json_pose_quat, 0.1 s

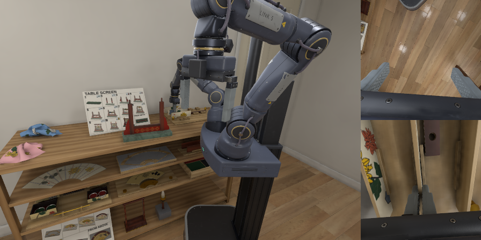R 334 -644 49, 0 -1 -100, -42 91 -1, 5. L 259 458 416, 0 0 -100, -71 71 0, 110. Base. Camera 327 864 544, -3 -93 -36, -100 2 3
{"right": {"position": [0.334, -0.644, 0.049], "rotation": [0.001, -0.217, 0.976, -0.003], "gripper": 0.005}, "left": {"position": [0.259, 0.458, 0.416], "rotation": [0.001, 0.383, -0.924, -0.001], "gripper": 0.110}, "base": [0.000, 0.000, 0.000]}

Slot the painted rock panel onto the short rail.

{"right": {"position": [0.337, -0.637, 0.076], "gripper": 0.000}, "left": {"rotation": [0.000, 0.383, -0.924, 0.000]}}
